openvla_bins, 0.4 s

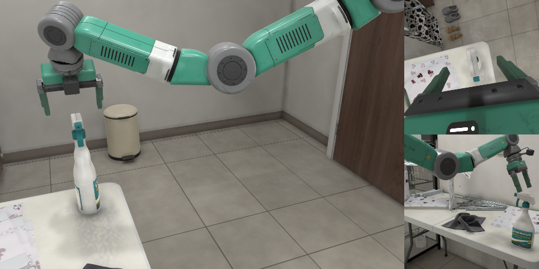R -311 -69 914, -15 66 74, 93 -15 32, 110. Base. Camera 1351, 0 -91 -41

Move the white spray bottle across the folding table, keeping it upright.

142 113 111 126 127 129 255 128 128 128
